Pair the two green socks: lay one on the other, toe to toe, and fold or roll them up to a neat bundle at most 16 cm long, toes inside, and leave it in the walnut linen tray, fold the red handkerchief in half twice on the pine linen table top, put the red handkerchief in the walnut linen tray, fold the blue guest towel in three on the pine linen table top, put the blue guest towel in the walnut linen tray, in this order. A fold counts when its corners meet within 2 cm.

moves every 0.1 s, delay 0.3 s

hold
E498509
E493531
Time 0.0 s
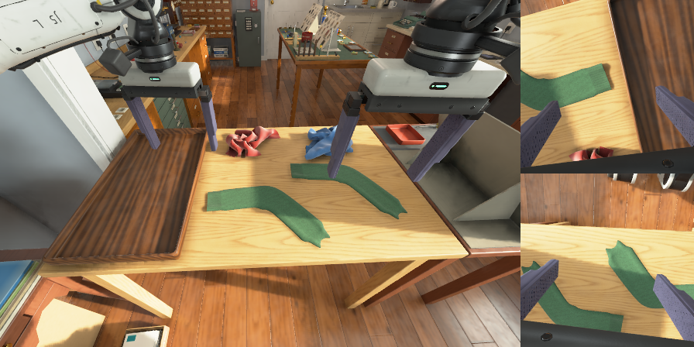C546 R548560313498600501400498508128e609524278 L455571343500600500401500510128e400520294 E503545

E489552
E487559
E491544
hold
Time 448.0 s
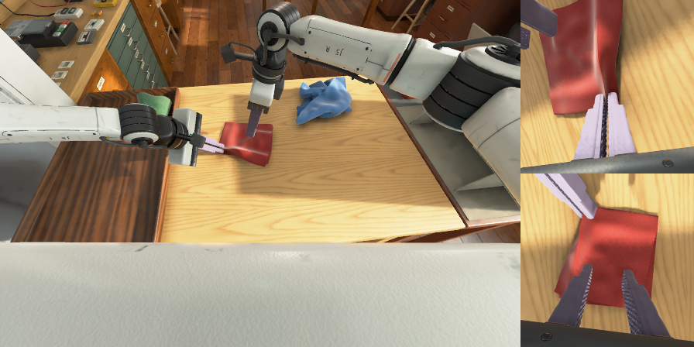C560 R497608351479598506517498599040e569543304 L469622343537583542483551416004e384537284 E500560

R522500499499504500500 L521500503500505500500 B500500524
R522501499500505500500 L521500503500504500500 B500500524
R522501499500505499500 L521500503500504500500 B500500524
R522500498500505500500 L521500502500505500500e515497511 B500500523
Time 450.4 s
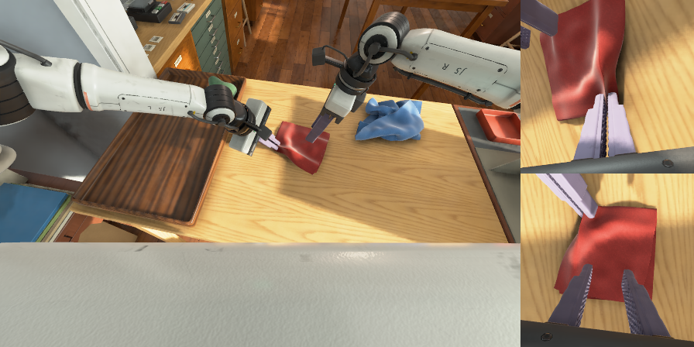C560 R540608344482598512546498589040e606542289 L511622346549583528457551425004e415537303 E500560

hold
L500500500
hold
hold
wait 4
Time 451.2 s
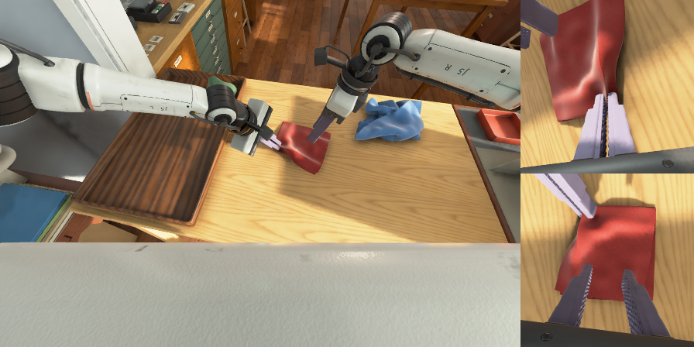C560 R540608344482598512547498588040e606542288 L512622345549583528457551425004e415538303 E500560

hold
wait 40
R495501509500499499500
R489502518499499498500
R484504525499499498500
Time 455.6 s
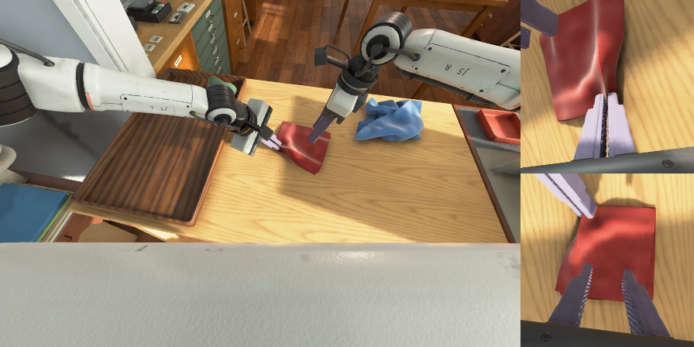C560 R540608344482598512547498588040e606542288 L512622345549583528457551425004e415538303 E500560

R481505528499499498500
R480505529499499498500
R481505527500499498500
R482506522500498498500
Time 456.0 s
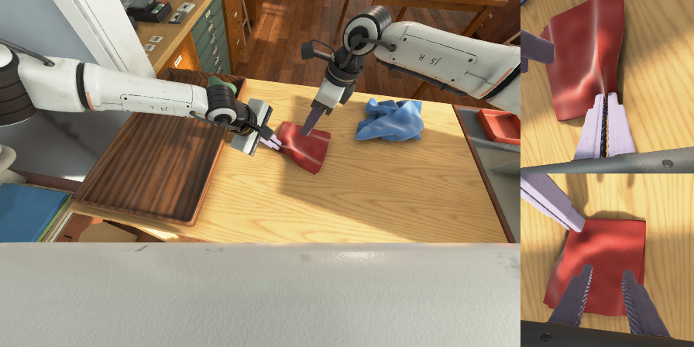C560 R535609352484598510546498589040e599543294 L512622345549583528457551425004e415538303 E500560

R484507516
R486508509500500498500
R489509504500500498500
R491510502500500498500
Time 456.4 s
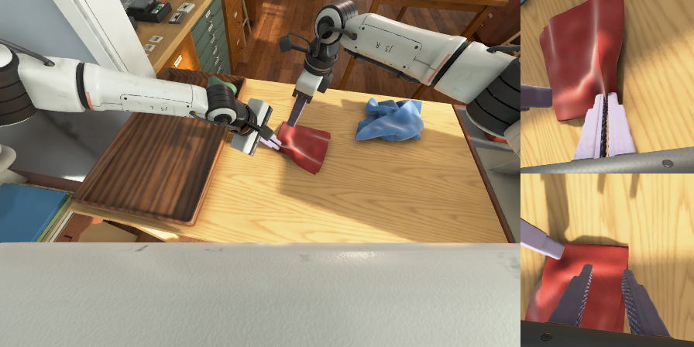C560 R527611363486599508544499590040e583543301 L512622345549583528457551425004e415538303 E500560

R492512501499500498500
R493511500499500498500
R495509500500500498500
hold
